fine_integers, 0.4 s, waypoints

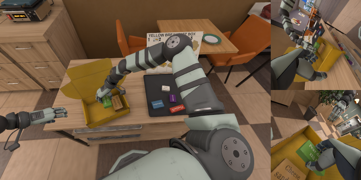R 491 -10 853, 0 0 -100, 4 100 0, 41, tips 13 11 104, 17 64 105, 3 64 105, -11 65 102. L 450 221 913, 26 -16 -95, 0 99 -17, 48, tips 13 -9 105, 18 -69 105, 3 -70 105, -10 -70 102. Base. Head -25 55. Camera 120 -29 1430, 52 -24 -82, -42 -91 0
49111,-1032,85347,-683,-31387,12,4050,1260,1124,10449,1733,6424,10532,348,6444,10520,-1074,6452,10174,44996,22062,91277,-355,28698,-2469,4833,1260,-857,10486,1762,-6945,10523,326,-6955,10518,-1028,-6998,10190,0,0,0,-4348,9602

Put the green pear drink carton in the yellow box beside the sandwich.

49019,488,78697,-150,-31399,55,2565,1397,3510,9940,1772,5099,10319,307,5615,10329,-1058,6230,10144,44991,22028,91298,-350,28695,-2468,4829,1268,-832,10485,1758,-6966,10523,330,-6969,10517,-1024,-7005,10185,-3,3,0,-4346,9603
